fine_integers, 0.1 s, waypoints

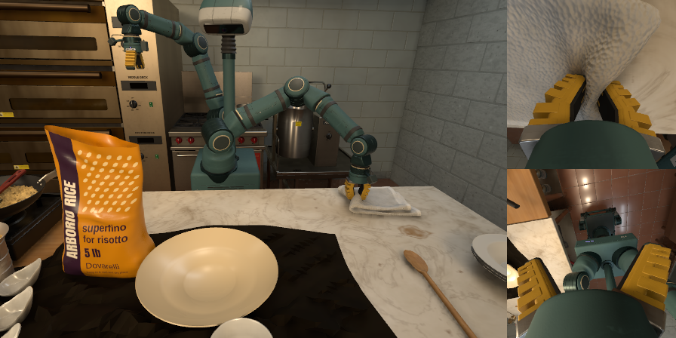R 390 48 448, 0 0 -100, 0 -100 0, 87. L -456 400 25, -1 1 -100, 100 -9 -1, 12. Camera 5 1302 490, -8 -93 -36, -100 8 2
39016,4800,44821,-31415,2,2,8701,-45572,40007,2491,-23168,-21100,-7,1163

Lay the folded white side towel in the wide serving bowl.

39022,4812,44827,-31415,0,2,8699,-41078,40606,5427,-23113,-21264,-3,1016
